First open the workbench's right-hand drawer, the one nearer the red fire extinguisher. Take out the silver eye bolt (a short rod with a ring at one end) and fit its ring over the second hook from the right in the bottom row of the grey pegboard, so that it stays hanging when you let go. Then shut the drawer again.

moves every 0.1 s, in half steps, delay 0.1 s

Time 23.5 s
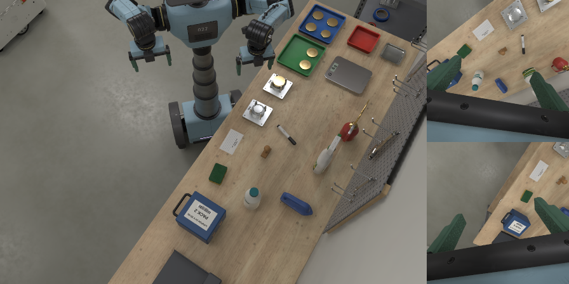C567 R442784443500600500598500521110e411767500 L535803450500600500598500521110e562784511

hold
E510492
E535471
E568443
E596420
E609409
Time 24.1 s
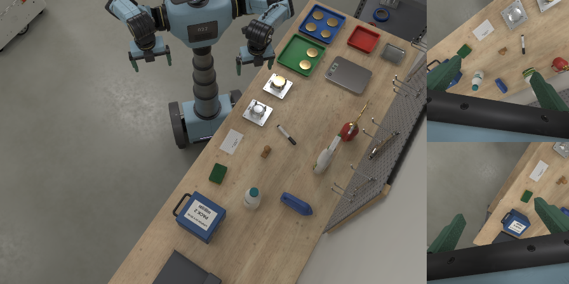C567 R442784443500600500598500521110e411767500 L535803450500600500598500521110e562784511

E602415
E576436
hold
hold
hold
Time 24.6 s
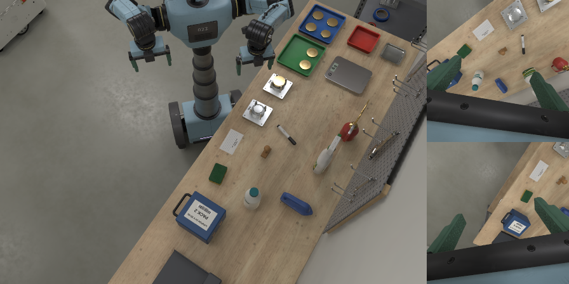C567 R442784443500600500598500521110e411767500 L535803450500600500598500521110e562784511

hold
hold
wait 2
E494502
E474506
E442513
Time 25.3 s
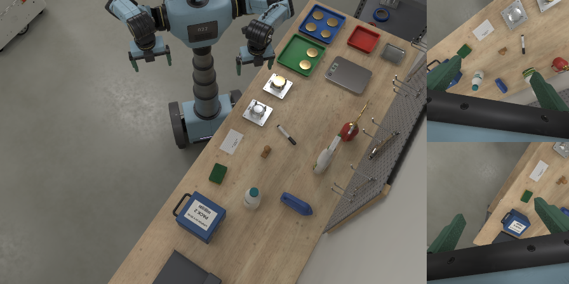C567 R442784443500600500598500521110e411767500 L535803450500600500598500521110e562784511

E408521
E381527
E365531
E364531
E377528
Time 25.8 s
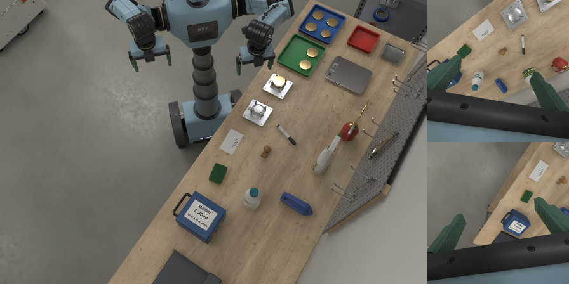C567 R442784443500600500598500521110e411767500 L535803450500600500598500521110e562784511

E403522
E438514
hold
hold
hold
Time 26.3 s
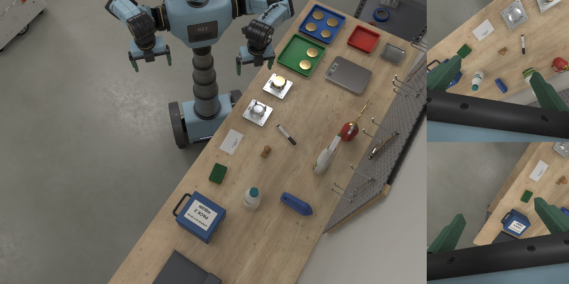C567 R442784443500600500598500521110e411767500 L535803450500600500598500521110e562784511

hold
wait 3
R500504500 L500504500
R500510500e500510500 L500510500e500510500
R500518500e502520500 L500518500e498520500
R500526500e502528500 L500524500e498526500
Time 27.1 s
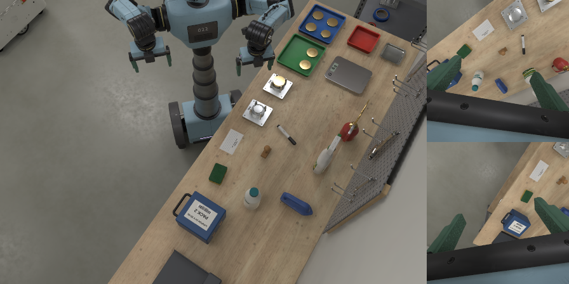C567 R442787443500600500598500521110e411769500 L535806450500600500598500521110e562786511

R500532500e502534500 L500532500e498532500
R500540500e500540500 L500540500e500540500
R500546500e496542501 L500546500e504544499
R500552500e490540502 L500552500e510546500
R500546500e494540501 L500548500e506542501
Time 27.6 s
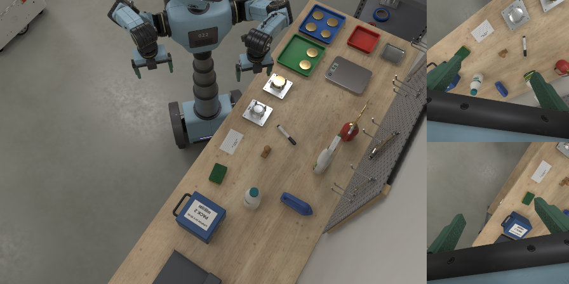C567 R442799443500600500598500521110e409780500 L535817450500600500598500521110e563797511

R500538500e500540500 L500540500e500540500
R500538500e502540500 L500538500e498540500
R500540500e500540500 L500540500e500540500
R500542500e498540500 L500540500e502540500
R500540500e500540500 L500538500e500540500
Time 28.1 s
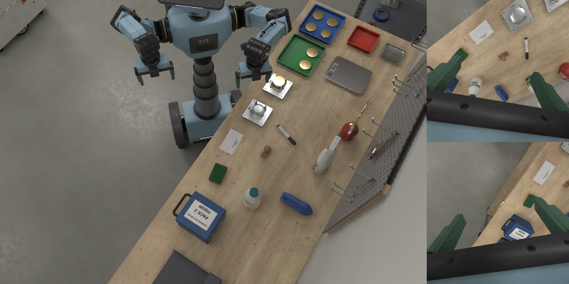C567 R442810443500600500598500521110e409791500 L535829450500600500598500521110e563808511

R500540500e500540500 L500540500e500540500
R500540500e500540500 L500540500e500540500
R500538500e502540500 L502540500e500540500
R500540500e500540500 L502542500e500540502
R500542500e500540500 L500540500e500540500
